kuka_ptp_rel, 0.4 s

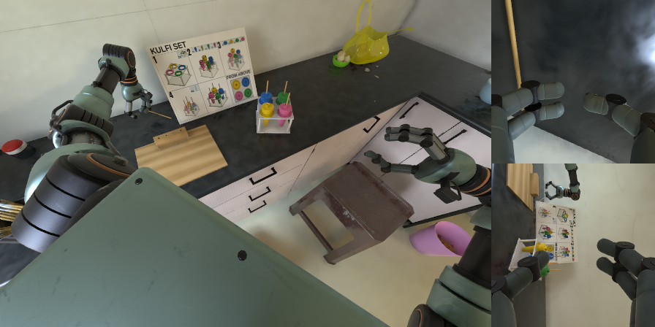R joints 22 23 107 112 -84 -52, 479 -101 252, 0 100 0, 0 0 100, 52, tips 0 -35 146, 12 34 147, -12 34 147. L joints 23 68 56 49 -102 -21, 362 748 43, -17 11 -98, -96 -23 14, 18, tips 0 18 130, 12 -17 131, -12 -17 131. Torso joints 646. Base. Head 32 57. Camera 112 39 544, 46 29 -84, 53 -85 0

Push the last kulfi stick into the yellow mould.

R: PTP_REL {A1 -0.02, A2 -0.01, A3 0.08, A4 -0.03, A5 0.02, A6 0.05}
R: GRIP(52.9)
L: PTP_REL {A1 7.83, A2 -2.66, A3 -5.89, A4 -0.61, A5 1.56, A6 -7.42}
